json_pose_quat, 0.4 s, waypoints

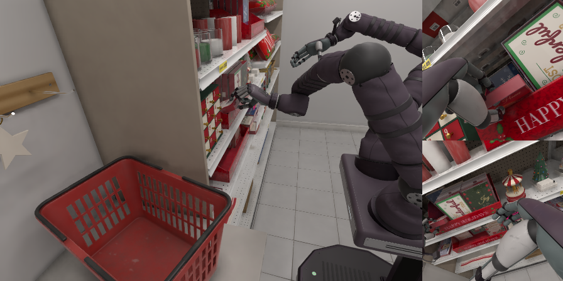R 370 -422 442, 30 76 -57, 90 -42 -9, 114, tips 15 -24 137, 21 109 141, 4 109 141, -13 110 136, -28 111 118. L 638 -102 345, 89 1 -46, -46 -1 -89, 7, tips 16 -24 139, 17 -58 140, 7 -35 76, -9 -32 67, -22 -32 59. Camera 391 808 694, 33 -81 -49, -94 -33 -8
{"right": {"position": [0.370, -0.422, 0.442], "rotation": [0.281, -0.759, -0.459, -0.368], "gripper": 0.114, "thumb": [0.015, -0.024, 0.137], "index": [0.021, 0.109, 0.141], "middle": [0.004, 0.109, 0.141], "ring": [-0.013, 0.110, 0.136], "little": [-0.028, 0.111, 0.118]}, "left": {"position": [0.638, -0.102, 0.345], "rotation": [0.369, -0.607, 0.600, -0.369], "gripper": 0.007, "thumb": [0.016, -0.024, 0.139], "index": [0.017, -0.058, 0.140], "middle": [0.007, -0.035, 0.076], "ring": [-0.009, -0.032, 0.067], "little": [-0.022, -0.032, 0.059]}}

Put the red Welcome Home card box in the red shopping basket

{"right": {"position": [0.370, -0.422, 0.441]}, "left": {"position": [0.618, -0.102, 0.390], "rotation": [0.366, -0.608, 0.605, -0.361], "gripper": 0.000, "thumb": [0.018, -0.058, 0.126], "index": [0.020, -0.025, 0.122], "middle": [0.007, -0.035, 0.071], "ring": [-0.009, -0.033, 0.062], "little": [-0.022, -0.033, 0.055]}}
